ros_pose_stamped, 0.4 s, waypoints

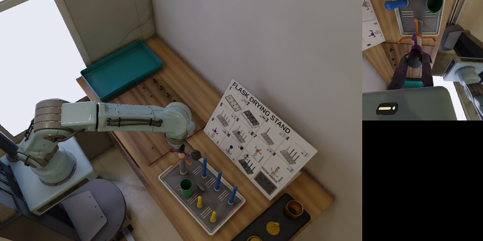R 471 -355 265, 0 1 -100, -95 -30 0, 30. Base. Camera 245 -743 1145, 29 45 -84, 80 -60 -5
pose: {position: {x: 0.4715, y: -0.3552, z: 0.2650}, orientation: {x: -0.805, y: 0.593, z: 0.005, w: 0.006}}
gripper: {position: 0.0302}
base: {forward: 0.0000, left: 0.0000, turn_left: 0.000}

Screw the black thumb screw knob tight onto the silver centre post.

pose: {position: {x: 0.4723, y: -0.3451, z: 0.2640}, orientation: {x: -0.548, y: 0.836, z: 0.007, w: 0.003}}
gripper: {position: 0.0004}
base: {forward: 0.0000, left: -0.0001, turn_left: 0.000}
